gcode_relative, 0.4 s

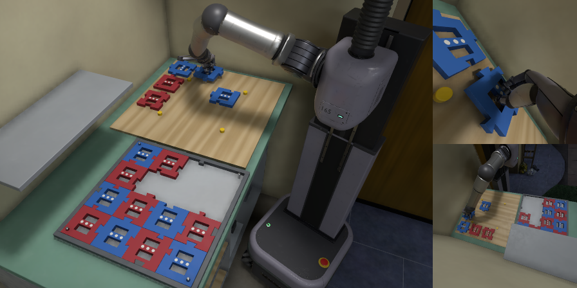R -47 -623 862, -14 2 -99, -92 -37 12, 11, tips 14 32 105, 17 57 107, 3 55 106, -8 34 54. Base. Camera 926 250 1655, -55 -47 -69, -65 76 0

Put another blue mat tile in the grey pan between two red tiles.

G91 G1 X34.1 Y-13.6 Z12.0 A-0.2 B-0.2 C10.5 S0.0
